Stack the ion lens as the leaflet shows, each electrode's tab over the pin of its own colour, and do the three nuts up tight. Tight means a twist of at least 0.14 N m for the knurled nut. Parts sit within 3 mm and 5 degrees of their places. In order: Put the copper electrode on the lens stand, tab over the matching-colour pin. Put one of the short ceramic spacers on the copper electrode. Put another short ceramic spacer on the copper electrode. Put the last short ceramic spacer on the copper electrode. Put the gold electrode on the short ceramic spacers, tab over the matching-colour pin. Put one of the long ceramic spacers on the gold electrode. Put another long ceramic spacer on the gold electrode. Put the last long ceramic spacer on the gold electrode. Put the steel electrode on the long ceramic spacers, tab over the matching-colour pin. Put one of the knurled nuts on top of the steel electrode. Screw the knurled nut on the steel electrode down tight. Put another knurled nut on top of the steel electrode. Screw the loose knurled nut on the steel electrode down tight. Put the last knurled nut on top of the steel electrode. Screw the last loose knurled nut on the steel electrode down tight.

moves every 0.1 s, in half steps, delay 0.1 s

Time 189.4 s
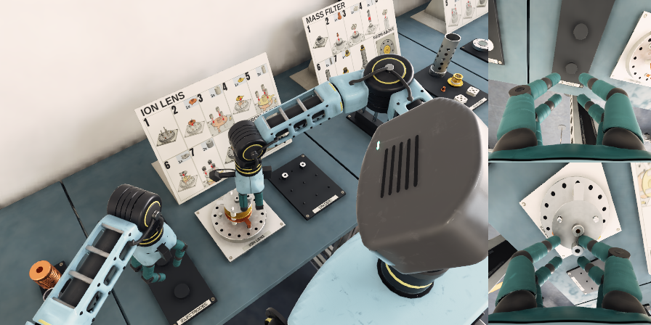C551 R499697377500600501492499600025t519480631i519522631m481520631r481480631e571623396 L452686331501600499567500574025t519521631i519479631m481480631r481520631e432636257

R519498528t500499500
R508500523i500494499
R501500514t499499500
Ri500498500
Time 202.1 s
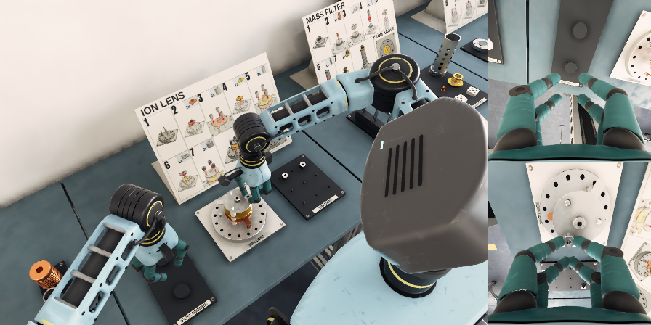C551 R501697383500600501445499583010t518486630i519512630m481504631r481494631e574624398 L453685331501600499567500574025t519521631i519479631m481480631r481520631e432636257

hold
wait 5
R503498495500514500500
R504498493500524500500
R504498493500534500500
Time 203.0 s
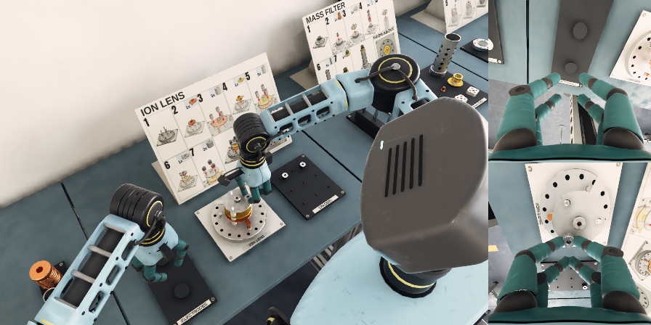C551 R501697383500600501447499585010t518486630i519512630m481504631r481494631e574624398 L453685331501600499567500574025t519521631i519479631m481480631r481520631e432636257

R504498493498534500500
R504498493498526500500
hold
hold
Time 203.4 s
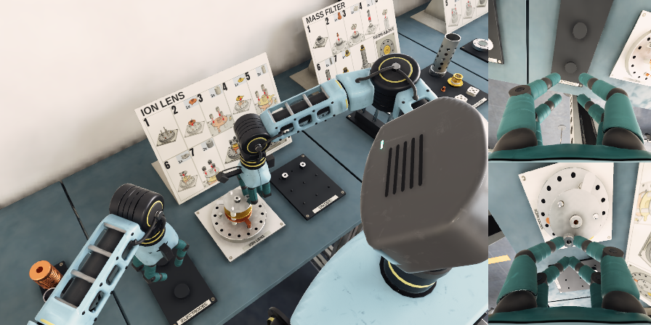C551 R501697382500600501463499593010t517486630i519512630m481504631r481494631e574624398 L453685331501600499567500574025t519521631i519479631m481480631r481520631e432636257

hold
Rt501523488i499464475
hold
R503496495500508500500i499464475
R504496493500518500500i499464475
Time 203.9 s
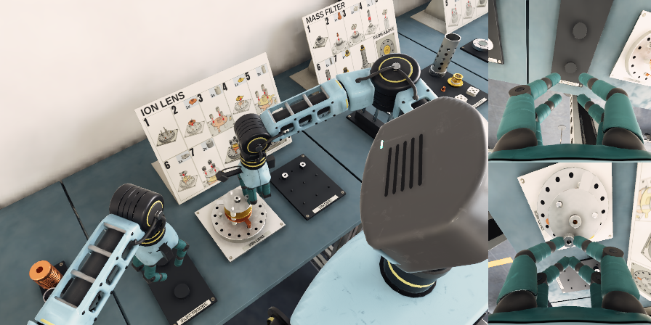C551 R501697382500600501465499594010t517486630i519512630m481504631r481494631e575624398 L453685331501600499567500574025t519521631i519479631m481480631r481520631e432636257

R504498491500530500500i499464475
R504498491500536500500i498464475
R504498491500538502500i498464475
R504498491500538502500i498464475
